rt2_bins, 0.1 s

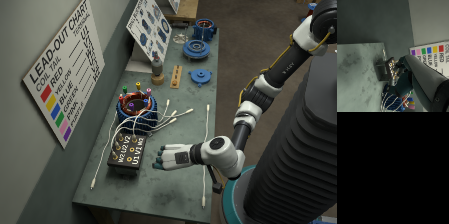R 373 -498 143, -31 -52 -80, 70 -69 18, 13, tips 17 28 107, 17 67 108, 6 44 74, -9 40 66, -21 39 60. Base. Camera 752 -300 911, -58 -28 -77, -44 90 0

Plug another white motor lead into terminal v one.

0 129 136 125 138 118 125 219 128 128 128 128 128 128 128 128 128 128 128 128 128 128 128 128 128 128
